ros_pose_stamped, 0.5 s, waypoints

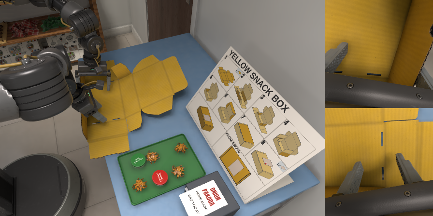R 523 -118 857, 37 2 -93, 5 -100 -1, 62. L 525 54 827, -20 -15 -97, -97 13 18, 110. Base. Camera 540 -703 1528, 24 59 -77, 93 -37 0
right_pose: {position: {x: 0.5235, y: -0.1178, z: 0.8572}, orientation: {x: -0.981, y: -0.023, z: -0.190, w: 0.008}}
right_gripper: {position: 0.0617}
left_pose: {position: {x: 0.5251, y: 0.0539, z: 0.8267}, orientation: {x: 0.658, y: -0.742, z: -0.010, w: 0.126}}
left_gripper: {position: 0.1098}
base: {forward: 0.0000, left: 0.0000, turn_left: 0.000}

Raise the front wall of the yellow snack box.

right_pose: {position: {x: 0.5632, y: -0.1649, z: 0.8795}, orientation: {x: -0.944, y: -0.189, z: -0.262, w: 0.071}}
right_gripper: {position: 0.0005}
left_pose: {position: {x: 0.5252, y: 0.0542, z: 0.8209}, orientation: {x: 0.659, y: -0.739, z: -0.021, w: 0.135}}
left_gripper: {position: 0.1096}
